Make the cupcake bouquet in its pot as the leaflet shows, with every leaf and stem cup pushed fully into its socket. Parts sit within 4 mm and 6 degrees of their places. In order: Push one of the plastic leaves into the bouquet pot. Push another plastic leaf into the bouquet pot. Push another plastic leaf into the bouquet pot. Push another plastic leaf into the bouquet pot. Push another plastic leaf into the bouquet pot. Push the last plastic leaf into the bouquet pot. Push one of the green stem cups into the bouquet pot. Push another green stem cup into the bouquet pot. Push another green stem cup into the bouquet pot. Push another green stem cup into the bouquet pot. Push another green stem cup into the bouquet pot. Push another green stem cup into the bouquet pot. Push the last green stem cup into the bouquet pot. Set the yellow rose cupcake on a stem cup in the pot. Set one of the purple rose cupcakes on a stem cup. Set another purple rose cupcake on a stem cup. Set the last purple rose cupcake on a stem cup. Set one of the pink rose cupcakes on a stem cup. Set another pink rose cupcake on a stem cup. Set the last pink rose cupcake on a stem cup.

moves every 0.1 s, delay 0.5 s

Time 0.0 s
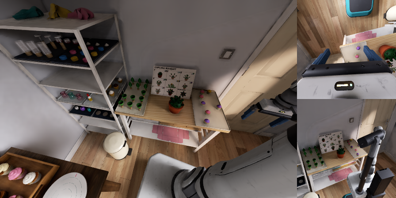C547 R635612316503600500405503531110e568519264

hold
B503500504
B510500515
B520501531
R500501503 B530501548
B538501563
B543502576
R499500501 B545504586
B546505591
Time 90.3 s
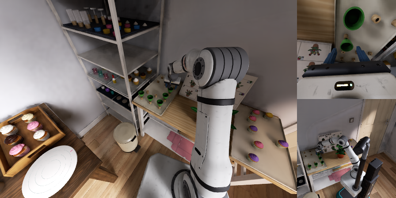C547 R544637408514594532405504531064e545536309

R500501500501500500460
R500500500500500500460
R500500500500500500490
R500500500500500500490
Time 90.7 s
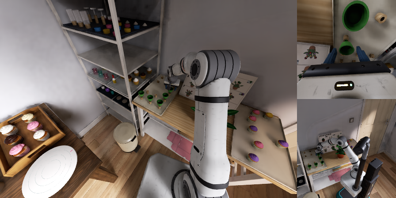C547 R545644411514594532405504530059e545540314

R500500500500500500490
hold
hold
hold
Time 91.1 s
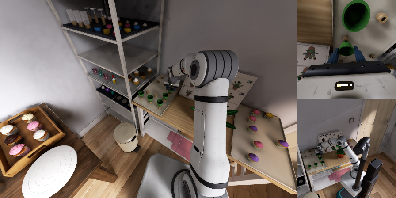C547 R545644411514594532405504530048e545540314

hold
R500489500
R501477499
R501465499
R503458498
R511451493499499503500
R521449486498497507500
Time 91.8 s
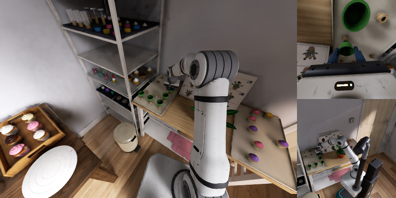C547 R545643411514594532405504530048e545539313

R532454480497496509500
R540463475497496509500
R544470472497497509500
R547474470497497509500
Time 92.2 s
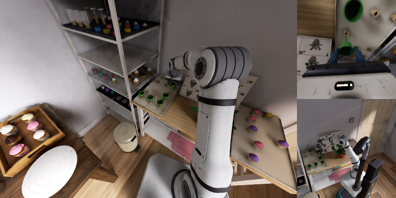C547 R546628410513594532405503530048e545535308

R548478470496496508500
R549481469496496508500
R550483468497497508500
R551485466497497508500
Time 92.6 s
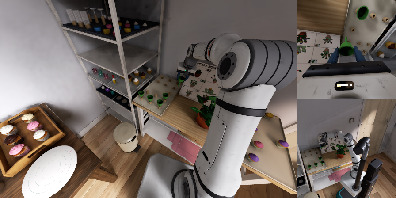C547 R564608399497596528404490525048e555527295

R551487466497496509500
R551490466497496509500
R551493464496496509500
R548496462496496509500
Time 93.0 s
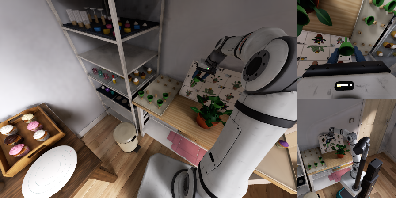C547 R585599386484596523404479520048e564525288

R543505460496496509500
R534516459496496509500
R514525467497497507500
R496530478498498504500
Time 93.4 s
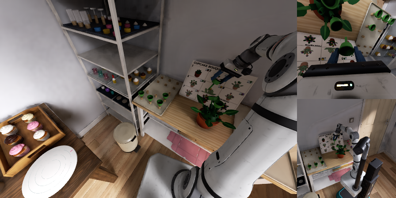C547 R608594372470594518407467516048e575527287

R489524488
R491517494
R495510498
R497505499
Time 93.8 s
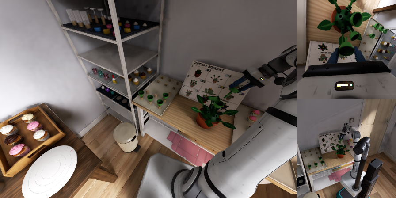C547 R622598357458590512411456513048e583530286

hold
hold
hold
R499502500
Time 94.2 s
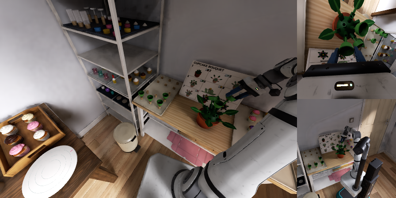C547 R619607352456589510412455512048e584529284

R497503500
R497503499
R498503499
R497505498
R496506498
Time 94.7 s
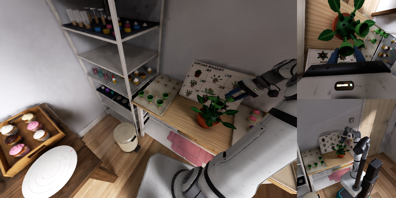C547 R618608352456589510412455512048e583529284

R497504498
hold
R500500500
hold
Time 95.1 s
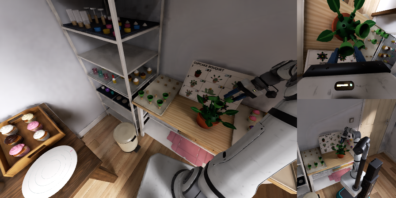C547 R617610352456589510412455512048e583529284

R499500500
R497504499
R495508498
R495508497
R496506498
R497505499
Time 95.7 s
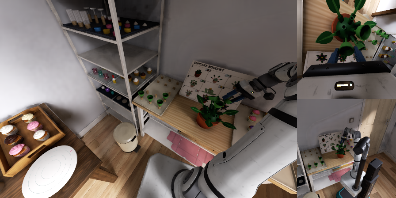C547 R616611351456589510412455512048e582529284

R498504499500500500514
R499502499500500500510
hold
hold
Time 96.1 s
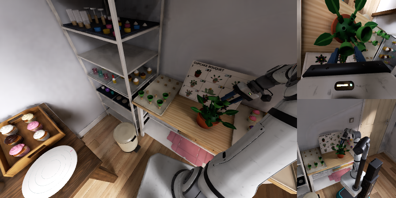C547 R614614350456589510412455512048e582528283

hold
hold
hold
hold
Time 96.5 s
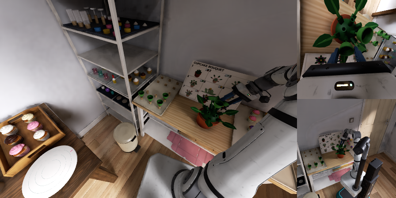C547 R614615350456589510412455512052e582528283

R506489499
R510477498
R506466499501499499500
R496461503502498497506
R473470510503497495500
R452486517504497494500
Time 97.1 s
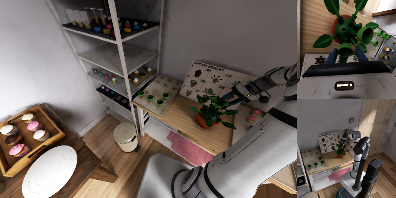C547 R614615350456589510412455512058e582528283

R442498520504497494500
R442504520504497494500
R442508520504497494500
R442510519504497494500
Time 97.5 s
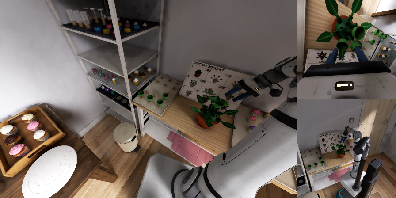C547 R614601350459590511410458509058e576525279

R442511519504497495500
R442512519504497495500
R442513519504497495500
R442513518504497495500
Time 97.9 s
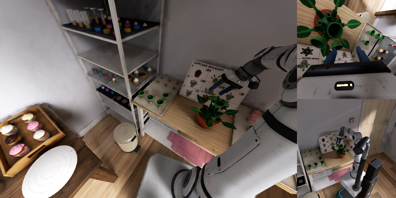C547 R589600358467593515406466503064e563521274

R442514519504497495500
R442515520504497495500
R442516520504497495500
R442516519504496495500
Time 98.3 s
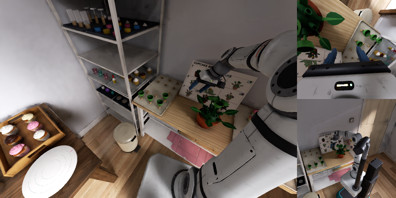C547 R564605366474595519403474497064e555519273

R442516519504496495500
R443517520504497494500
R444518520505497494500
R444519521505497495500
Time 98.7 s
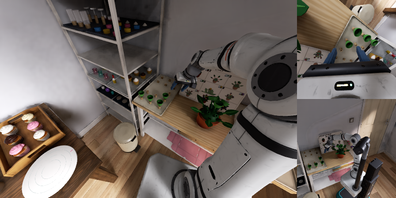C547 R539612374481595523402483491064e549520277

R445521521504496495500
R448523521504496494500
R458524519504497495500
R469523516
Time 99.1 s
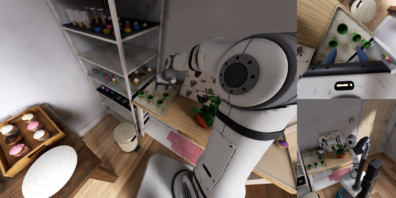C547 R517618380487595527401491486064e542523283

R483522512501500499500
R493519508
R498511504
hold
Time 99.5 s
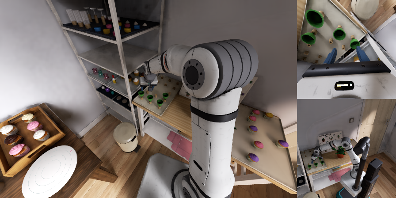C547 R491628389495594533402502480064e528531297

hold
hold
hold
R499507503
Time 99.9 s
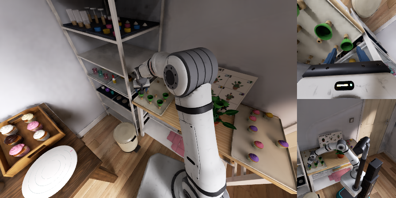C547 R484636394496594534402504480064e523536303

R499514505501499500500
R499517506
R499514505500500500460
R499508503500500500460
R500504501500500500460
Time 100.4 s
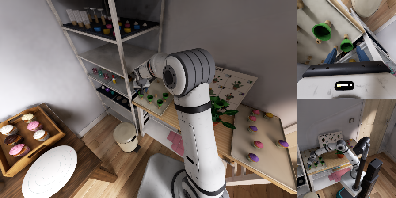C547 R484637394496594535402504479064e523536304

R500501500500500500460
R500501500500500500490
R500501500500500500490
R500501500500500500490
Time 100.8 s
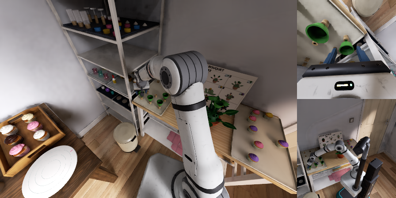C547 R483644396496594535402504479056e522539307

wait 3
R500491500
R500480500
R501468499
R505462497
R519460492
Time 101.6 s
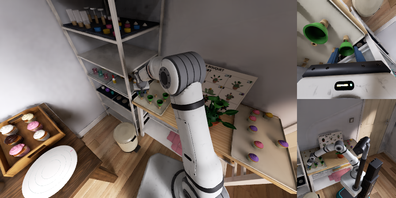C547 R483644397496594535402504479048e522539307

R534461486
R545465482498502497500
R550469480496504493500
R552473480495505491500
